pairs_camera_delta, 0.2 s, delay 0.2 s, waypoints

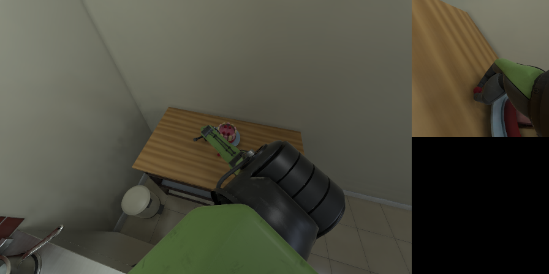R -2 6 968, 10 56 82, -22 -80 56, 7, tips 15 30 124, 16 59 126, 6 44 67, -10 41 60. Base. Camera 1689, 0 -58 -82

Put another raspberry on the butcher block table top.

position x=+1 y=+1 z=+1 rotation rx=-0.1 ry=+0.1 rz=+0.5 grip=-3 thumb thumb_x=+0 thumb_y=+1 thumb_z=+0 index index_x=+0 index_y=-1 index_z=+0 middle middle_x=+1 middle_y=+0 middle_z=+0 ring ring_x=+0 ring_y=+0 ring_z=+0 | base forward=+0 left=+0 turn_left=+0.0
